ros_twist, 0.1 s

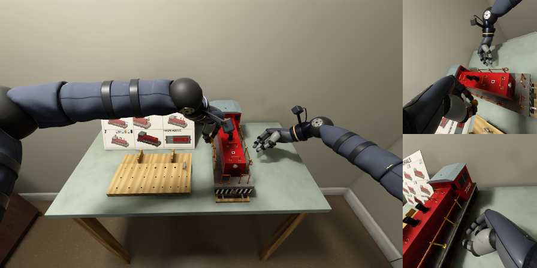R 615 -240 888, -30 75 -59, 95 14 -29, 4, tips 15 32 125, 16 60 125, 6 43 74, -10 40 66, -21 39 59. L 537 -40 1017, 11 9 -99, -74 67 -2, 4, tips 15 -32 124, 16 -59 126, 6 -44 68, -10 -41 60, -21 -41 55. Base. Camera 134 -2 1377, 76 -2 -65, -2 -100 0

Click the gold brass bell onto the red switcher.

right_twist: {linear: {x: 0.000, y: 0.000, z: 0.000}, angular: {x: 0.00, y: 0.00, z: 0.00}}
right_gripper: {position: 0.004}
right_thumb: {thumb_x: 0.000, thumb_y: 0.000, thumb_z: 0.000}
right_index: {index_x: 0.000, index_y: 0.000, index_z: 0.000}
right_middle: {middle_x: 0.000, middle_y: 0.000, middle_z: 0.000}
right_ring: {ring_x: 0.000, ring_y: 0.000, ring_z: 0.000}
right_little: {little_x: 0.000, little_y: 0.000, little_z: 0.000}
left_twist: {linear: {x: -0.031, y: -0.146, z: -0.025}, angular: {x: 0.00, y: 0.00, z: 0.00}}
left_gripper: {position: 0.000}
left_thumb: {thumb_x: 0.000, thumb_y: 0.000, thumb_z: 0.000}
left_index: {index_x: 0.000, index_y: 0.000, index_z: 0.000}
left_middle: {middle_x: 0.000, middle_y: 0.000, middle_z: 0.000}
left_ring: {ring_x: 0.000, ring_y: 0.000, ring_z: 0.000}
left_little: {little_x: 0.000, little_y: 0.000, little_z: 0.000}
cmd_vel: {linear: {x: 0.000, y: 0.000}, angular: {z: 0.00}}
